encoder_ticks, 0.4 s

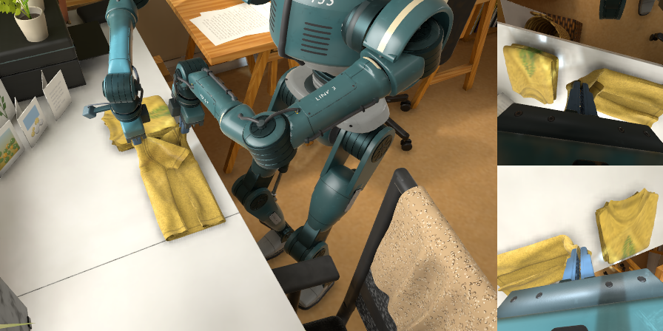R joints 73 42 -95 97 -106 89 75, 432 -230 119, -11 -21 -97, -28 -93 23, 5. L joints 68 -9 -99 87 63 -71 86, 311 -189 116, 5 -25 -97, 26 94 -23, 3. Torso joints 431. Base. Camera 726 572 931, -42 -51 -75, -77 63 1
2882,2524,966,3154,842,3066,2902,5,2820,1943,925,3039,2761,1245,3022,3,431,0,0,2048

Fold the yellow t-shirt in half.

2893,2428,973,3101,856,3107,2937,0,2838,2047,932,3140,2770,1261,3017,3,431,0,0,2048
